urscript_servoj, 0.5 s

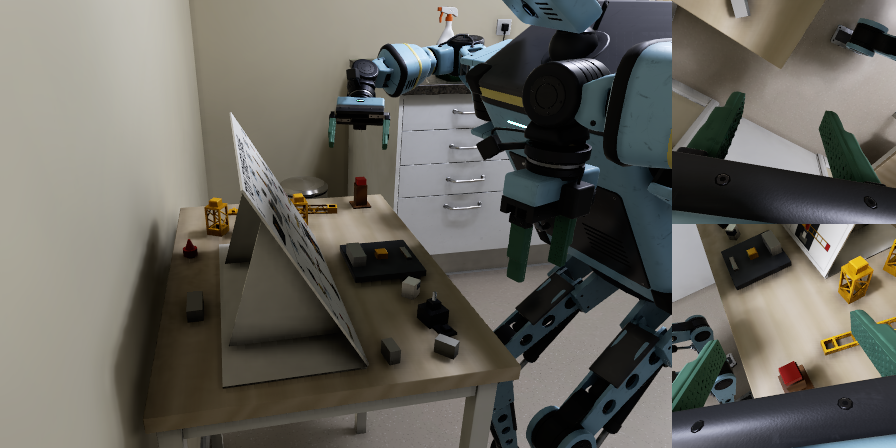R joints 107 118 -80 126 148 -57 102, 339 -392 154, 37 74 -56, 90 -43 1, 110. L joints 151 57 -101 136 -70 89 -3, 363 223 154, -1 1 -100, -98 -18 1, 66. Torso joints 297. Base. Camera 806 663 456, -33 -85 -40, -93 36 1
servoj([1.8699, 2.0623, -1.3949, 2.1948, 2.5871, -0.9958, 1.7850]) # right
rq_move(0) # right
servoj([2.6408, 0.9941, -1.7552, 2.3661, -1.2296, 1.5499, -0.0512]) # left
rq_move(101) # left
set_torso([0.297])
set_base([0.000, 0.000, 0.0000])

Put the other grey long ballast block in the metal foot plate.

servoj([1.8696, 2.0624, -1.3940, 2.1962, 2.5865, -0.9945, 1.7866]) # right
servoj([2.6404, 0.9955, -1.7555, 2.3656, -1.2296, 1.5503, -0.0530]) # left
set_base([0.002, -0.045, 0.0616])
